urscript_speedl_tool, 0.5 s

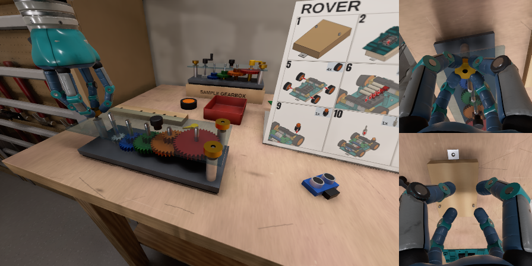R 649 59 -40, 0 100 0, -43 0 90, 37, tips 0 -25 123, 26 0 123, 0 25 123, -25 0 123. L -212 112 264, 1 100 1, -28 0 96, 18, tips 0 14 123, 15 0 122, 0 -17 123, -17 0 123. Base. Head 26 33. Camera 199, 0 55 84, 100 0 0

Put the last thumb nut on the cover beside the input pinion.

speedl(in_tool([0.000, 0.000, 0.000, 0.00, 0.00, 0.00]), a=5) # right
rq_move(180) # right
set_thumb([0.000, 0.000, 0.000]) # right
set_index([0.000, 0.000, 0.000]) # right
set_middle([0.000, 0.000, 0.000]) # right
set_ring([0.000, 0.000, 0.000]) # right
speedl(in_tool([-0.001, 0.001, 0.000, -0.01, 0.00, 0.75]), a=5) # left
rq_move(248) # left
set_thumb([0.000, -0.002, -0.001]) # left
set_index([0.000, 0.000, 0.000]) # left
set_middle([0.000, -0.001, 0.000]) # left
set_ring([0.000, 0.000, 0.000]) # left
set_base([0.000, 0.000, 0.000])
set_head([0.00, 0.00])
